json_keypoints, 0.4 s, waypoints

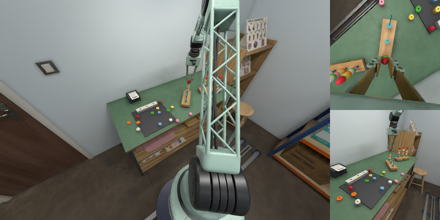R 746 -566 196, 0 0 -100, 71 71 0, 27. Camera 48 167 785, 59 -37 -72, -54 -84 0
{"arm": {"points": [746.2, -565.9, 316.2, 729.2, -582.6, 196.3, 762.6, -549.4, 196.1]}}

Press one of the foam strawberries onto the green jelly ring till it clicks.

{"arm": {"points": [746.1, -566.0, 319.5, 733.1, -578.7, 199.6, 758.6, -553.3, 199.5]}}
